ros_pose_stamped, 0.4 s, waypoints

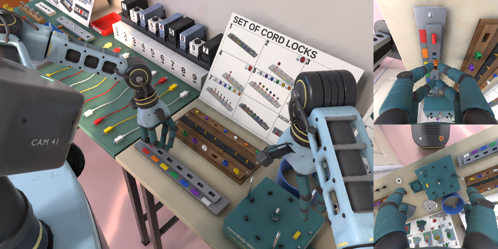R 471 55 249, 0 0 -100, 0 100 0, 112, tips 19 -66 131, 19 66 131, -19 66 131, -19 -66 131. L 326 386 70, 13 -31 -94, 93 37 0, 4, tips 18 10 131, 19 -10 132, -19 -5 131, -19 7 130. Base. Camera 158 -196 791, 26 63 -73, 92 -40 -2
right_pose: {position: {x: 0.4710, y: 0.0554, z: 0.2488}, orientation: {x: 0.000, y: -1.000, z: 0.001, w: 0.001}}
right_gripper: {position: 0.1117}
right_thumb: {thumb_x: 0.0186, thumb_y: -0.0658, thumb_z: 0.1312}
right_index: {index_x: 0.0186, index_y: 0.0657, index_z: 0.1312}
right_middle: {middle_x: -0.0186, middle_y: 0.0657, middle_z: 0.1312}
right_ring: {ring_x: -0.0186, ring_y: -0.0657, ring_z: 0.1312}
left_pose: {position: {x: 0.3258, y: 0.3862, z: 0.0702}, orientation: {x: 0.552, y: 0.817, z: -0.094, w: 0.142}}
left_gripper: {position: 0.0037}
left_thumb: {thumb_x: 0.0182, thumb_y: 0.0098, thumb_z: 0.1312}
left_index: {index_x: 0.0186, index_y: -0.0101, index_z: 0.1319}
left_middle: {middle_x: -0.0186, middle_y: -0.0049, middle_z: 0.1307}
left_ring: {ring_x: -0.0186, ring_y: 0.0069, ring_z: 0.1303}
base: {forward: 0.0000, left: 0.0000, turn_left: 0.000}

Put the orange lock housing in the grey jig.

right_pose: {position: {x: 0.4712, y: 0.0557, z: 0.2487}, orientation: {x: 0.000, y: -1.000, z: 0.001, w: 0.001}}
left_pose: {position: {x: 0.3231, y: 0.3832, z: 0.0670}, orientation: {x: 0.552, y: 0.816, z: -0.098, w: 0.142}}
left_gripper: {position: 0.0000}
left_thumb: {thumb_x: 0.0182, thumb_y: 0.0023, thumb_z: 0.1282}
left_index: {index_x: 0.0186, index_y: 0.0027, index_z: 0.1269}
left_middle: {middle_x: -0.0186, middle_y: 0.0036, middle_z: 0.1268}
left_ring: {ring_x: -0.0186, ring_y: -0.0008, ring_z: 0.1265}
base: {forward: -0.0001, left: 0.0000, turn_left: 0.000}
